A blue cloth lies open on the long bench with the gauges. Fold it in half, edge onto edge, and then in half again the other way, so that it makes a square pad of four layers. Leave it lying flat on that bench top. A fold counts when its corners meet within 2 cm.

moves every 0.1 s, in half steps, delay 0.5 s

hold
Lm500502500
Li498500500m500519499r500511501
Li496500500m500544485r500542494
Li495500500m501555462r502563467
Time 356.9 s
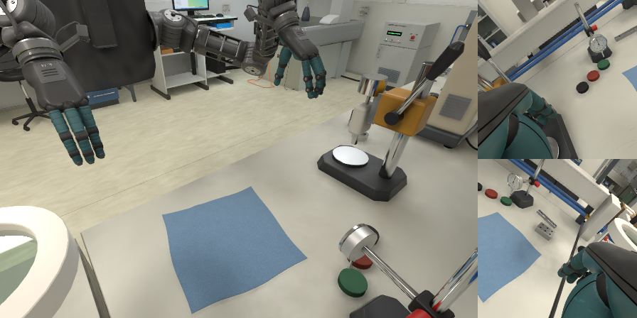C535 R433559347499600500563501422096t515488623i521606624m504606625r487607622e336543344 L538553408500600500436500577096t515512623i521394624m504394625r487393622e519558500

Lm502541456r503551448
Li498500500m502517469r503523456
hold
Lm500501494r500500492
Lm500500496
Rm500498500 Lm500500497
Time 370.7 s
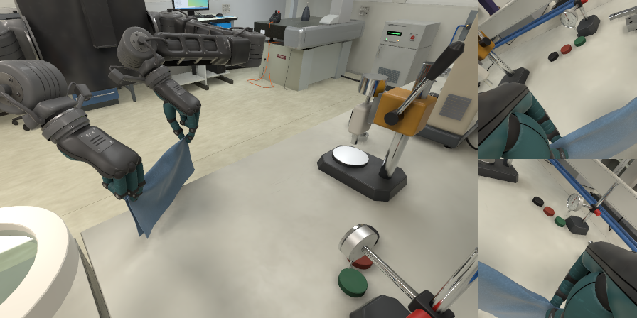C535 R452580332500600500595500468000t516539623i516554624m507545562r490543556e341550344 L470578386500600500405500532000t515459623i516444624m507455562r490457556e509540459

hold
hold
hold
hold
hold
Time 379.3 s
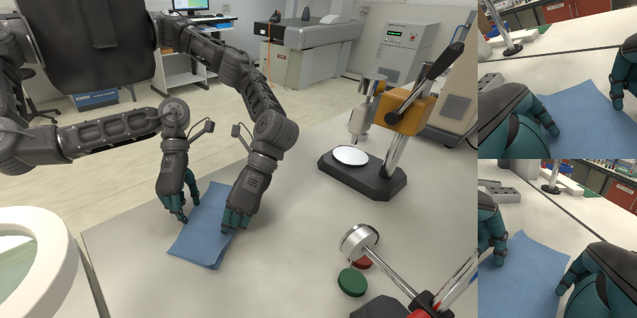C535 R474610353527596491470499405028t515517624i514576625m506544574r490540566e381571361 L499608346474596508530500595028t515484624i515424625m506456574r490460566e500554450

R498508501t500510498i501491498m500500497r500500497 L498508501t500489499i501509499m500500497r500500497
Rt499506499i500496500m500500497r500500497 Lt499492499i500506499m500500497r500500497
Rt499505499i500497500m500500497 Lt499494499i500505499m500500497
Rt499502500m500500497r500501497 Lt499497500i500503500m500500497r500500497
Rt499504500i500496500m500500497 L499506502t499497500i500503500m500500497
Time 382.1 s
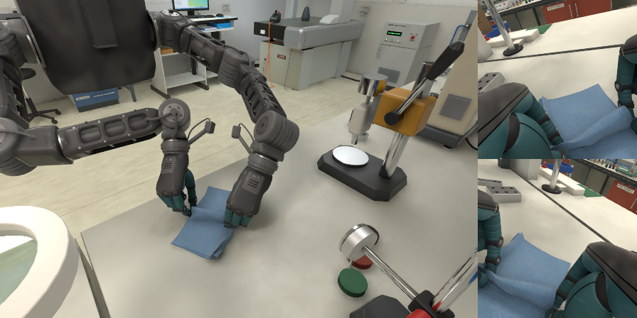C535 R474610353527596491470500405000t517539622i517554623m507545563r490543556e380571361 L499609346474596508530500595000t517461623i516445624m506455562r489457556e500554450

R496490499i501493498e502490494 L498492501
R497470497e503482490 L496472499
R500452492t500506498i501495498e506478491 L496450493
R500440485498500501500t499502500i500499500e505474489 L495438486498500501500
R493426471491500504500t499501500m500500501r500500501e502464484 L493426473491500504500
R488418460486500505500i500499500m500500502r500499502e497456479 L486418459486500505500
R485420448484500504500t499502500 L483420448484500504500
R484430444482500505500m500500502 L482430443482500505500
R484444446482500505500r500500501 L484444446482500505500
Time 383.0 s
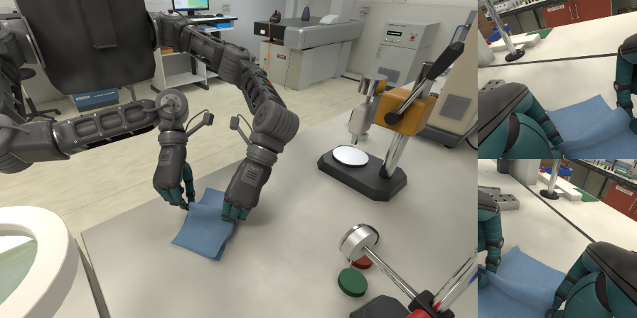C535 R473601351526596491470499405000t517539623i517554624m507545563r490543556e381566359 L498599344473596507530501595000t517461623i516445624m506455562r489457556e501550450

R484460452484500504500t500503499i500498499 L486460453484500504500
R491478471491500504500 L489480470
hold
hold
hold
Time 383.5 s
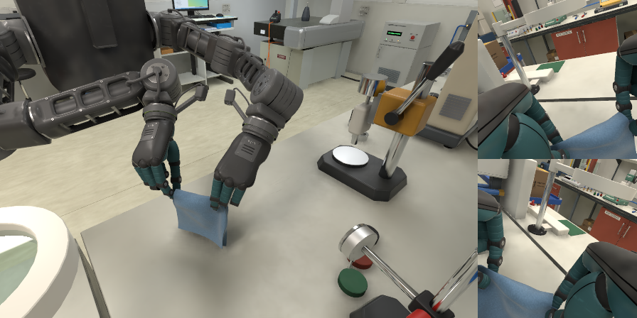C535 R469581337522595477470483406000t516539624i516554624m507545565r490542558e379556354 L493580330469595493530516594000t517461623i516445624m506455562r489457556e494543441

hold
hold
hold
L501500498
hold
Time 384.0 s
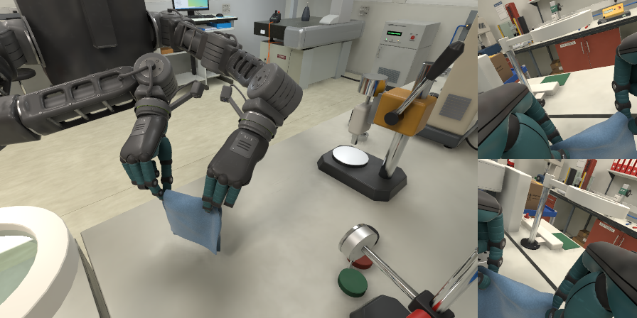C535 R468578333520594473471479407000t516539623i516555624m507545565r490542558e378554353 L492577327468594490529520593000t517461623i516445624m506455562r489457556e490541438

hold
hold
hold
hold
hold
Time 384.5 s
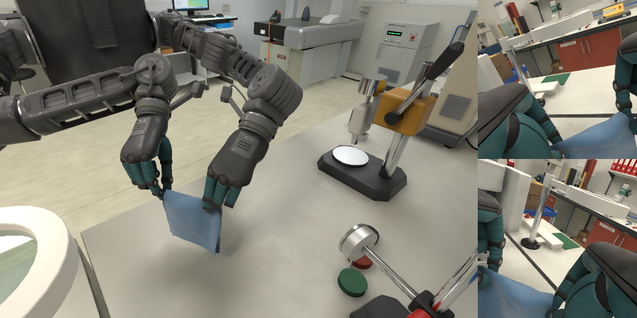C535 R468578333520594473471479407000t516539623i516555624m507545565r490542558e378554353 L492577326468594490529520593000t517461623i516445624m506455562r489457556e490541438

hold
hold
hold
hold
hold
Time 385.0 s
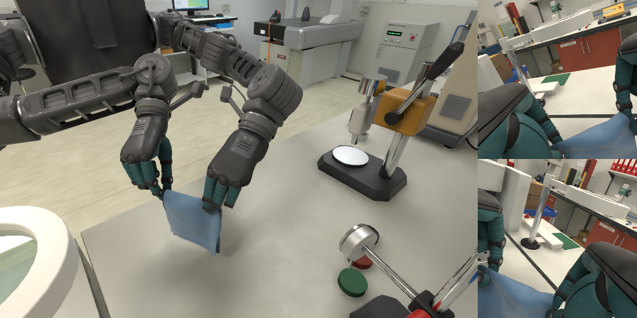C535 R468578333520594473471479407000t516539623i516555624m507545565r490542558e378554353 L492577326468594490529520593000t517461623i516445624m506455562r489457556e490541438

hold
hold
hold
hold
hold
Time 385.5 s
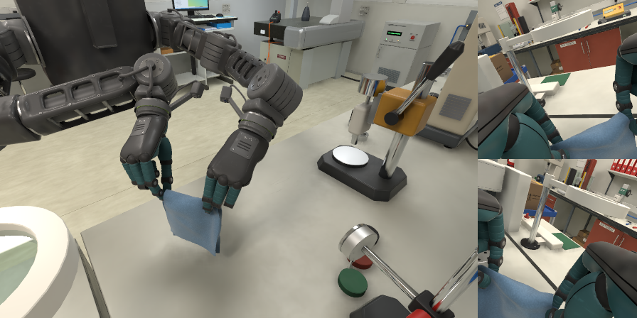C535 R468578333520594473471479407000t516539623i516555624m507545565r490542558e378554353 L492577326468594490529520593000t517461623i516445624m506455562r489457556e490541438

hold
R503518513498498499500 L504516516496500501500
R508534531494496500500 L510534532493500502500
R517540559492494500500e519516515 L521542560493500504500e571548581
R523536577487492501500e530514520 L522536579488500505500
R526540588485492500500e538520529 L527542590486500505500
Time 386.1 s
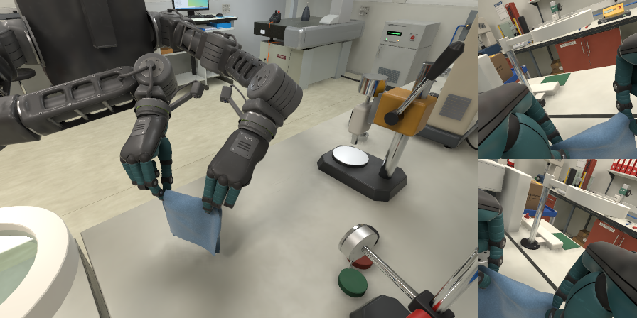C535 R468578333520594473471479407000t516539623i516555624m507545565r490542558e378554353 L492577326468594490529520593000t517461623i516445624m506455562r489457556e490541438

R526552594485490500500e542526536 L528550595486500505500
R526560594485490502500e546510535 L526558594486500507500
R526560590485490502500e553488533 L526560590486500507500
R524554581485490500500e555482535 L528556582488500505500
R521550574490492499500e550488538 L525552575491500504500
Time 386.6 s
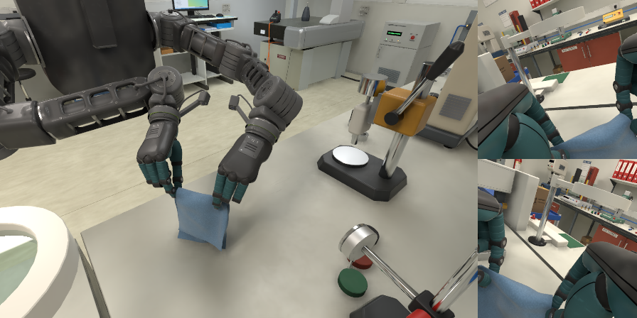C535 R472587346521592466476471407000t516539623i516555624m507545566r490542558e384559357 L496585340466592482529528592000t517461623i516445624m506455562r489457556e508554460

R518542565e545490539 L520544565
R515532552e538492535 L515532552498502501500
R511516528500500500500e521494520 L509514527
L504506509
R498500499
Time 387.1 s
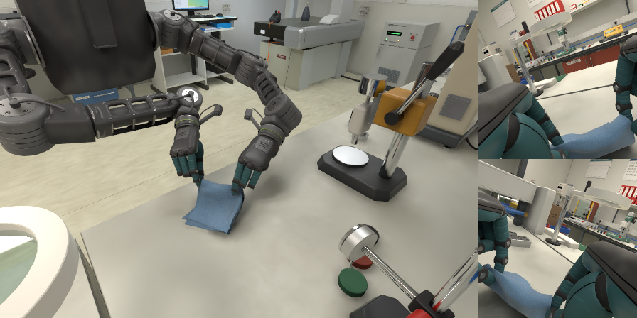C535 R479602370524586456484458410000t516539623i516555624m507545566r490542558e398558367 L504600363462588471527541587000t516461623i516445624m506455562r489457556e514566487

R498500499
hold
hold
hold
L500500500
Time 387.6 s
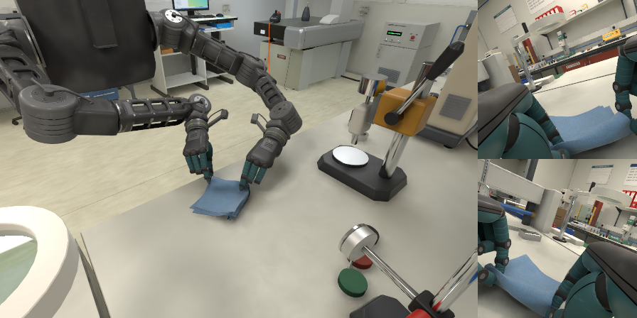C535 R482607379525586455485457411000t516539623i516555624m507545566r490542558e403557372 L506606372461587469527543586000t516461623i516445624m506455562r489457556e514568494

hold
hold
R500498500
R500496500t499500500i500499500m500500502r500499502 L500498500t500496499i501505499m500500502r501500502
R500494500t499494501i499505501m500498504r500499505e502490499 L500494500t499504501i500497501m500503504r501501505
R500490500t499491501i499509501m500497505r500499506e505480497 L500488500t499511502i499490502m500501509r501502509
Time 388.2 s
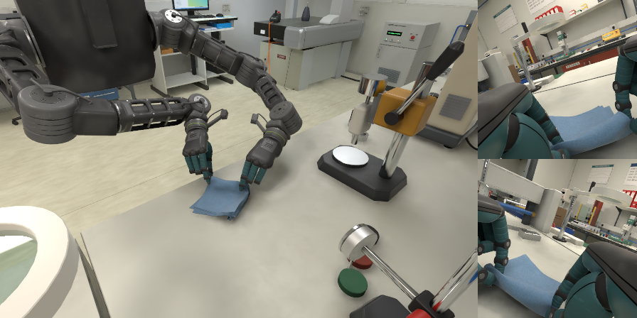C535 R482607379525586455485458411000t516539623i516555624m507545566r490542558e403557372 L506606372461587469527542586000t516461623i516445624m506455562r489457556e514568494

R501476504t500486501i499514501m499498505r500499505e511460497 L501474504t498516501i498485501m500501506
R500460506t500494500i499506500r500499503e512446495 L503460505502498501500t499509501i499492501m500500504r500501505
R496444501506496502500t500490500i499509500e497446481 L511446497504496499500t500509500i500491500m500500502
R490436491512490503500t500496500i500504500m500501502e478454465 L517436484509492496500t500504500i500496500m500500502
R481432478515484506500t500492500i500508500e458454449 L521430468516488496500t500507500i499493500m500500502
R476432475517480507500t500496500i500504500 L525430461518484496500m500500502
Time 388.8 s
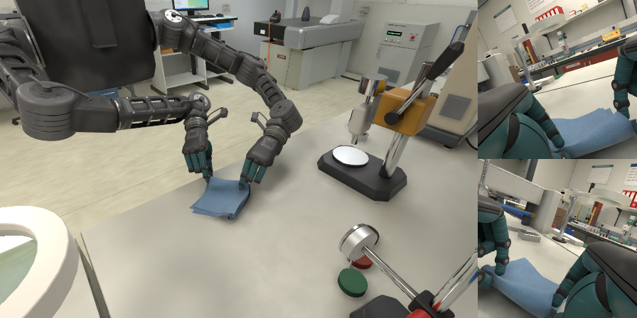C535 R482604379525586455485458411007t515530624i516563625m507542571r490541564e404552371 L506603373461587469527542586009t515470624i516436625m506457570r490459564e515567494

R474438474519480505500t500495500i500505500m500501501 L529440460518482496500t500505500i500495500
R471448478520480503500t500496500i500504500 L531450461519482497500t500504500i500496500
R467458477518478501500 L532458457519482497500
R467466475516478500500t500498500 L530466456518482496500i500499500
R478482484512486501500 L517480474
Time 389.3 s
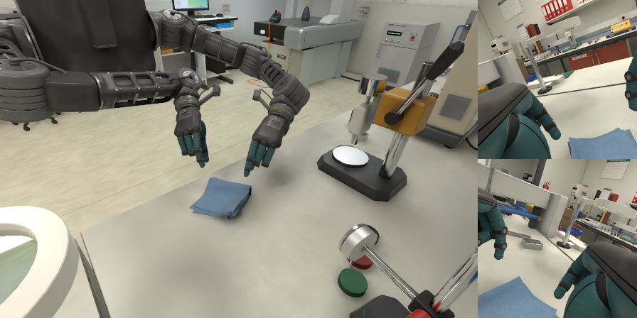C535 R479588377527591467496467406023t515520624i515574625m506543574r490540566e397539361 L511586368466591475520532592024t515480624i515426626m507457573r490460566e518556489

L506492491502496499500
hold
L501500502
R502502494500498500500t500501500 L498500499500500500500
R504512485501484504500t500506500i500495500m500500499e480494490
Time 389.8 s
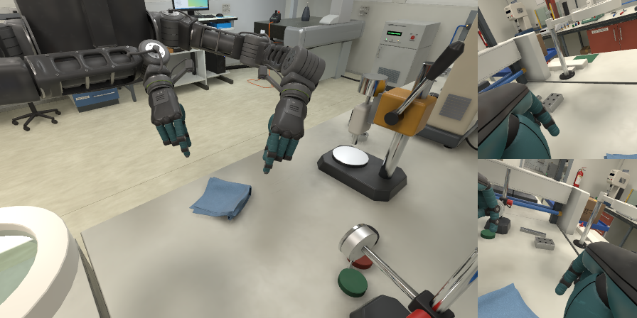C535 R471577371529595487514482403029t515516624i515578625m506544574r490540566e380534350 L519576358471595485506518598029t515484624i515422626m506457574r490460566e517546476

R509524475502470509500t500505500i500496500m500500499e470494488
R512528470501466511500t500501500i500499500m500499500
R512530470501466511500t500504499i500496499m500500499
R511530474504468509500t500503500i500496500m500500501
R511530476504470509500i500497500m500501500
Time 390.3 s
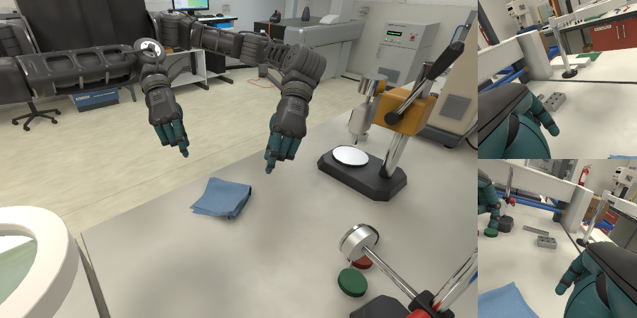C535 R472579371529595490520484403027t515518624i515577625m506544574r490540566e378534349 L519576358471595485506517598029t515484624i515422626m506457574r490460566e517546476

R511530476502472509500t500502501i500498501m500500501
R510528478502474509500t500502500i500498500
R507528483502478507500t501507499i501493499m500500498r500501498
R506526485502480507500t500503499i500497499m500501500r500501500
R506526487502480507500t500506499i500495499m500500499r500500499e496502499
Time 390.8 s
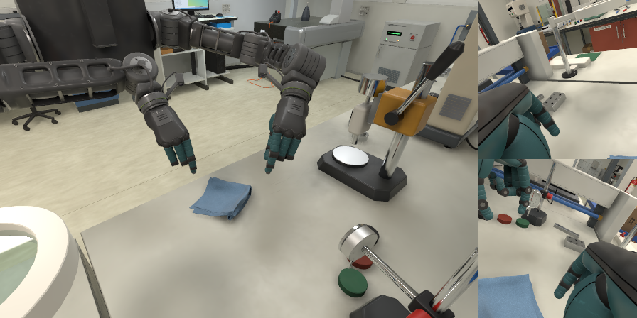C535 R474587364521598500549489414019t515523624i515571625m506543574r490540566e370535346 L519576358471595485506517598029t515484624i515422626m506457574r490460566e517546476

R508526488501482504500t499499500i499501500m500500501r500500501e498502499
R505528489501484504500t500503500i500497500m500500499r500499500e498504499
R505528491501486504500t500499501i500501501m500500501r500500501
R505526491501488504500t500504499i500496499m500500499r500500499
R504526493501488502500t500501500i499500500m500500501r500500501
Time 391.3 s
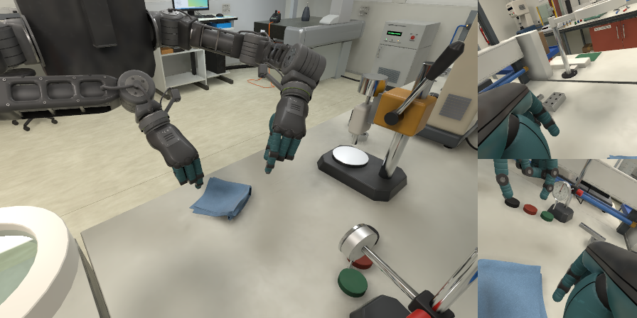C535 R476594359513599505567495426012t515528624i516566625m506544573r490541565e367537346 L519576358471595485506517598029t515484624i515422626m506457574r490460566e517546476

R502526494501490502500t500498500m500500501
R501522496501492502500
R501514498
R502504501500498500500
R500500500
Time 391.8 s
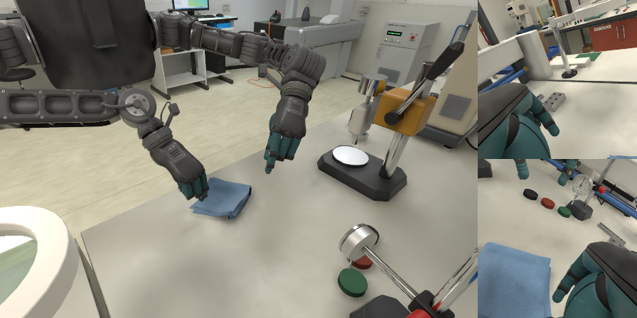C535 R477602357508599507577499436008t515531623i515564624m506544573r490540565e367539346 L519576358472595485506517598029t515484624i515422626m506457574r490460566e517546476

hold
R500502500
R499508498
R497514497
R499516498
R501516498
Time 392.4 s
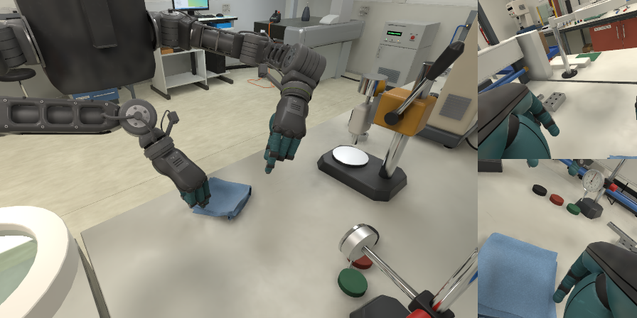C535 R477605356507599508579500439011t515528624i515566625m506543574r490540566e367541346 L519576358471595485506517598029t515484624i515422626m506457574r490460566e517546476

R501516498
R500514500
R499508502
R498508501t500503500i500499500
Rt501507499i501495499m500500498r500500498
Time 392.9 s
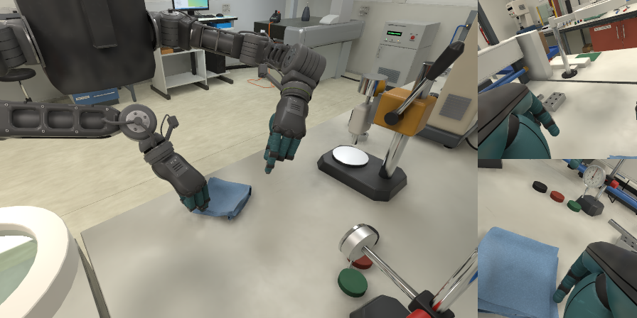C535 R477608356506599508579500439011t515528624i515566625m506543574r490540566e367542346 L519576358471595485506517598029t515484624i515422626m506457574r490460566e517546476

Rt501512497i502490497m500500497r500500497
Ri501491498m500500497
Rt500504499i500497499m500500497r500500497
Rt499498501i499503501m500500497r500500497
Rt499496502i499504502m500500497
Rt499495502i499505502m500500497r500501498
